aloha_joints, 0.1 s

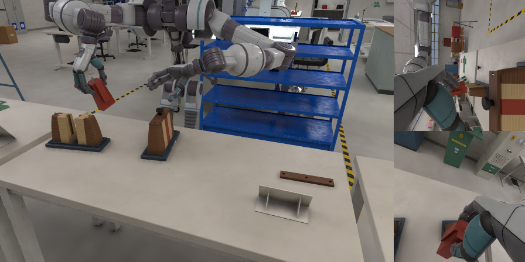R joints 112 30 -96 95 79 -85 86, 726 -28 276, -32 13 -94, 88 -33 -35, 47, tips 22 25 153, 30 92 154, 6 92 154. L joints 48 69 -37 115 124 -43 -114, 634 222 254, 69 -43 -58, 41 90 -17, 108, tips 21 6 153, 30 -123 155, 6 -122 155. Torso joints 531. Base. Camera 1639 749 627, -84 -31 -44, -35 94 1
[0.844, 1.199, -0.646, 1.999, 2.164, -0.758, -1.993, 0.90, 0.021, 0.006, 0.153, 0.030, -0.123, 0.155, 0.006, -0.122, 0.155, 1.963, 0.526, -1.682, 1.656, 1.387, -1.479, 1.503, 0.39, 0.022, 0.025, 0.153, 0.030, 0.092, 0.154, 0.006, 0.092, 0.154, 0.531, 0.000, 0.000, 0.000]

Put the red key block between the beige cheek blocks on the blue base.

[0.747, 1.299, -0.607, 1.976, 2.254, -0.646, -1.953, 0.91, 0.022, 0.006, 0.153, 0.029, -0.122, 0.155, 0.006, -0.123, 0.155, 1.980, 0.600, -1.710, 1.720, 1.265, -1.389, 1.320, 0.27, 0.025, 0.061, 0.142, 0.030, 0.066, 0.147, 0.007, 0.077, 0.150, 0.531, 0.000, 0.000, 0.000]
